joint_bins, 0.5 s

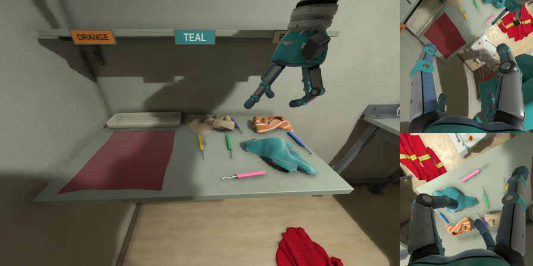R joints 106 63 -112 115 103 -60 51, 411 -243 1002, -1 0 -100, 97 22 -1, 43, tips 0 -27 111, 92 0 112, 0 29 111, -92 0 112. L joints 125 29 -67 59 -62 115 -24, 418 33 1359, 0 0 -100, 0 -100 0, 126, tips 0 73 123, 73 0 123, 0 -73 123, -73 0 123. Torso joints 505. Base. Head -10 35. Camera 163 -15 1116, 81 -14 -57, -17 -98 0

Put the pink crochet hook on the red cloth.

93 94 113 118 83 162 196 40 128 132 126 128 128 128 128 119 124 128 128 128 128 128 128 128 128 128 128 255 128 128 128 128 128 128 128 128 128 128 128 128 128 128 128 128 128 128
